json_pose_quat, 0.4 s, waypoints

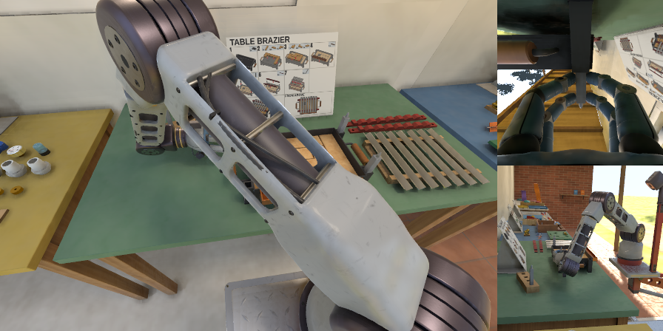R 773 149 107, 1 -100 -4, 100 1 -2, 12, tips 18 -13 146, 18 16 146, -18 16 146, -18 -13 146. Base. Camera 308 179 503, 65 -9 -76, -14 -99 0
{"arm": {"position": [0.773, 0.149, 0.107], "rotation": [0.486, 0.503, 0.517, -0.493], "gripper": 0.012, "thumb": [0.018, -0.013, 0.146], "index": [0.018, 0.016, 0.146], "middle": [-0.018, 0.016, 0.146], "ring": [-0.018, -0.013, 0.146]}, "base": [0.000, 0.000, 0.000]}

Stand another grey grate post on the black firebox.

{"arm": {"gripper": 0.032, "thumb": [0.018, -0.024, 0.146], "index": [0.018, 0.026, 0.146], "middle": [-0.018, 0.025, 0.146], "ring": [-0.018, -0.024, 0.146]}}
